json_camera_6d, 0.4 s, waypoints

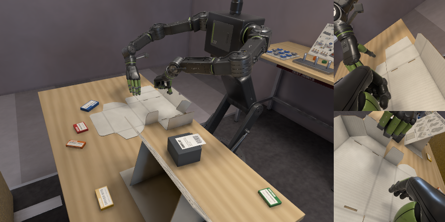R -182 -132 1392, -4 84 55, 32 53 -79, 91, tips 15 -6 125, 21 100 126, 4 100 126, -13 101 122, -28 100 105. L -15 -104 1286, -4 84 55, 66 43 -62, 7, tips 16 -15 107, 19 -32 83, 6 -44 74, -10 -40 66, -21 -39 60. Base. Camera 729, 3 -85 -53
{"right": {"position": [-0.182, -0.132, 1.392], "rotation": [0.947, -0.145, 0.287, 0.319, 0.529, -0.787], "gripper": 0.091, "thumb": [0.015, -0.006, 0.125], "index": [0.021, 0.100, 0.126], "middle": [0.004, 0.100, 0.126], "ring": [-0.013, 0.101, 0.122], "little": [-0.028, 0.100, 0.105]}, "left": {"position": [-0.015, -0.104, 1.286], "rotation": [0.753, -0.336, 0.566, 0.657, 0.433, -0.618], "gripper": 0.007, "thumb": [0.016, -0.015, 0.107], "index": [0.019, -0.032, 0.083], "middle": [0.006, -0.044, 0.074], "ring": [-0.010, -0.040, 0.066], "little": [-0.021, -0.039, 0.060]}, "base": [0.000, 0.000, 0.000]}

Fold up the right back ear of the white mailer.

{"right": {"position": [-0.213, -0.149, 1.404], "rotation": [0.950, -0.136, 0.283, 0.310, 0.545, -0.779], "gripper": 0.091, "thumb": [0.015, -0.006, 0.125], "index": [0.021, 0.100, 0.126], "middle": [0.004, 0.100, 0.126], "ring": [-0.012, 0.101, 0.122], "little": [-0.028, 0.100, 0.104]}, "left": {"position": [-0.020, -0.104, 1.283], "rotation": [0.768, -0.332, 0.547, 0.639, 0.433, -0.635], "gripper": 0.008, "thumb": [0.016, -0.015, 0.108], "index": [0.019, -0.032, 0.083], "middle": [0.006, -0.044, 0.074], "ring": [-0.010, -0.040, 0.066], "little": [-0.021, -0.039, 0.060]}, "base": [0.000, 0.000, 0.000]}
